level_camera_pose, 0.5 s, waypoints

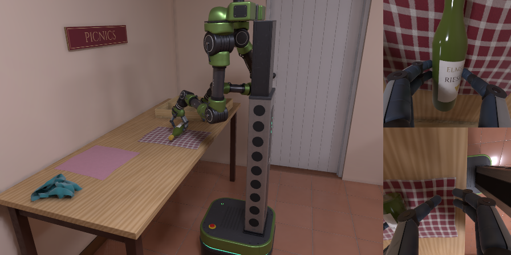R 83 625 1876, 0 100 0, 93 0 -36, 21, tips 0 -20 145, 12 18 146, -12 18 147. L -105 667 1844, 2 100 4, -93 1 36, 51, tips 0 34 145, 12 -34 146, -12 -34 146. Base. Camera 726, -1 34 94, 100 3 0
R521656719500600500593500464021t500500500i500500500m500500500 L474667711502600504407501536051t500500500i500500500m500500500 B500500500

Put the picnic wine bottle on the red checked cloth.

Rm500500501 L474669711501600504407500537036t500474492i500521495m500522494
